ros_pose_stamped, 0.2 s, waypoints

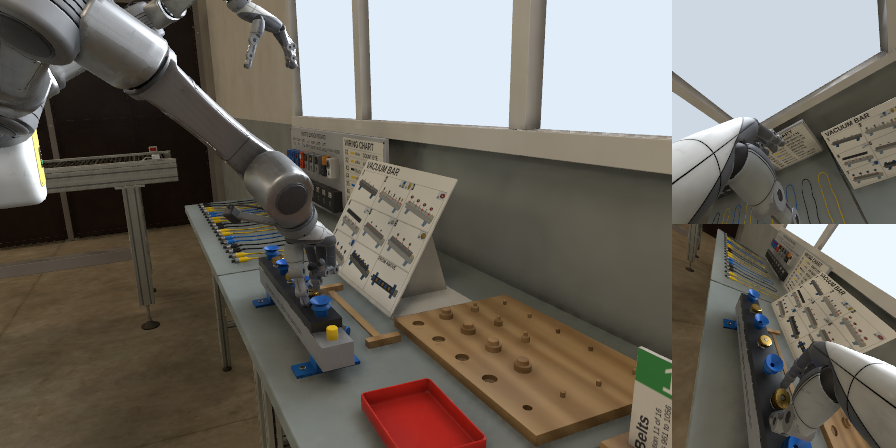R 474 -526 93, 2 -1 -100, 80 60 1, 21, tips 14 25 134, 17 78 136, 7 47 79, -11 44 71. L 674 -30 506, 0 0 -100, -100 0 0, 104, tips 9 10 133, 25 -112 135, 6 -113 135, -11 -113 131. Camera 85 -1242 415, 51 82 -24, 84 -54 -5
right_pose: {position: {x: 0.4744, y: -0.5256, z: 0.0933}, orientation: {x: 0.447, y: 0.895, z: 0.000, w: 0.008}}
right_gripper: {position: 0.0213}
right_thumb: {thumb_x: 0.0143, thumb_y: 0.0245, thumb_z: 0.1341}
right_index: {index_x: 0.0167, index_y: 0.0775, index_z: 0.1359}
right_middle: {middle_x: 0.0072, middle_y: 0.0466, middle_z: 0.0795}
right_ring: {ring_x: -0.0106, ring_y: 0.0436, ring_z: 0.0710}
left_pose: {position: {x: 0.6739, y: -0.0296, z: 0.5057}, orientation: {x: -0.707, y: 0.707, z: 0.001, w: 0.000}}
left_gripper: {position: 0.1037}
left_thumb: {thumb_x: 0.0088, thumb_y: 0.0099, thumb_z: 0.1331}
left_index: {index_x: 0.0249, index_y: -0.1125, index_z: 0.1348}
left_middle: {middle_x: 0.0065, middle_y: -0.1126, middle_z: 0.1353}
left_ring: {ring_x: -0.0114, ring_y: -0.1132, ring_z: 0.1313}

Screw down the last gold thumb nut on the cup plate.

right_pose: {position: {x: 0.4742, y: -0.5256, z: 0.0928}, orientation: {x: 0.438, y: 0.899, z: -0.002, w: 0.005}}
right_gripper: {position: 0.0211}
right_thumb: {thumb_x: 0.0140, thumb_y: 0.0241, thumb_z: 0.1341}
right_index: {index_x: 0.0166, index_y: 0.0773, index_z: 0.1359}
right_middle: {middle_x: 0.0071, middle_y: 0.0466, middle_z: 0.0796}
right_ring: {ring_x: -0.0106, ring_y: 0.0436, ring_z: 0.0711}
left_pose: {position: {x: 0.6738, y: -0.0295, z: 0.5057}, orientation: {x: -0.707, y: 0.707, z: 0.001, w: 0.000}}
